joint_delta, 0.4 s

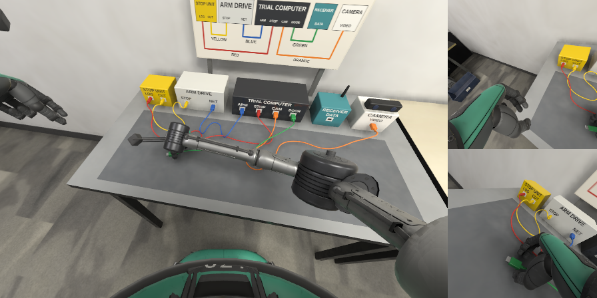R joints 57 0 -79 76 19 -67 73, 482 180 15, -2 16 -99, 99 17 1, 32, tips 15 23 124, 24 70 126, 6 70 125, -10 40 66, -22 39 59. L joints 51 101 -43 123 78 -70 80, 423 400 239, 3 -32 -95, -69 -69 21, 20, tips 15 -29 124, 24 -64 126, 6 -64 125, -10 -40 66, -21 -39 60. Torso joints 281. Base. Head 0 49. Camera 114 0 527, 59 0 -80, 0 -100 0

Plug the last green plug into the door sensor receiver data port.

R497499499498499500502484t500509500i500489500m500494501r500500500l500500499 L500500500499500500499501t500500501i500500500m500500500r500500500l500500500 B500500500 E500500
